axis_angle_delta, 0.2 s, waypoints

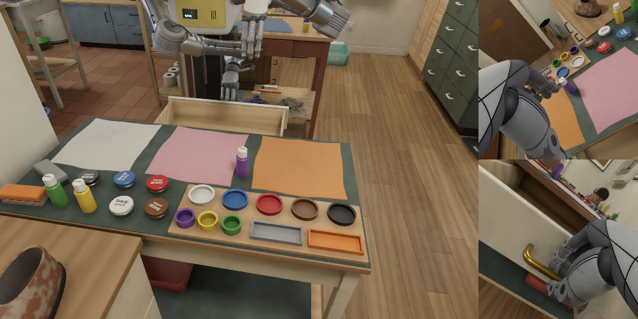R 351 171 724, 36 -1 -93, 93 -2 36, 14, tips 17 42 133, 26 73 136, 7 72 137, -11 71 131. L 615 278 1071, 0 0 -100, -100 0 0, 104, tips 9 10 133, 25 -112 135, 7 -113 135, -11 -113 131. Base. Camera 1505 383 1376, -77 -12 -63, -15 99 0

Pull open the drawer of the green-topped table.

right position: 0.1 0.0 -0.1; rotation: 0.00 0.99 0.13 0.8; gripper: 2.5; thumb: -0.2 -0.9 0.1; index: -0.1 0.0 -0.1; middle: 0.0 0.3 -0.1; ring: 0.0 0.4 0.0
left position: 0.0 0.0 0.0; rotation: 0.29 0.96 -0.03 0.1
base: 0.0 0.0 0.0
